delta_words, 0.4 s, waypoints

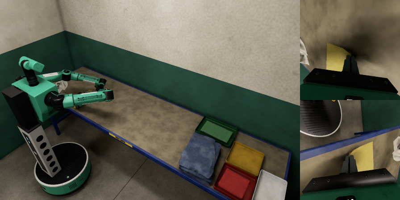R -775 1433 1663, -43 85 29, -70 -52 48, 3. L -603 1435 1916, -43 85 29, 70 52 -48, 3. Base. Camera 1470, 0 63 78, 100 0 0

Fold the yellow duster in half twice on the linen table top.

R right 16 down 15 near 10 tipaway 1 open 1 L right 15 down 16 near 11 tipleft 1 close 2 B500500500
